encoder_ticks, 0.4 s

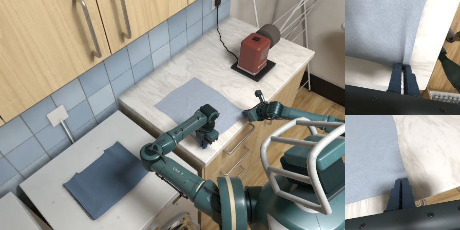R joints 77 18 -88 80 -126 47 36, 618 34 917, 57 41 -71, 59 -81 0, 2. L joints 84 52 -89 103 86 -94 1, 442 255 914, -7 8 -99, -77 -64 0, 6. Torso joints 379. Camera -328 339 2069, 64 4 -77, -2 -100 -7
2929,2256,1047,2959,615,2585,2458,2,3007,2638,1039,3224,3029,977,2061,6,379

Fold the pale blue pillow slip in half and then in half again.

2927,2253,1047,2951,623,2581,2451,4,3005,2638,1038,3221,3030,978,2058,2,379
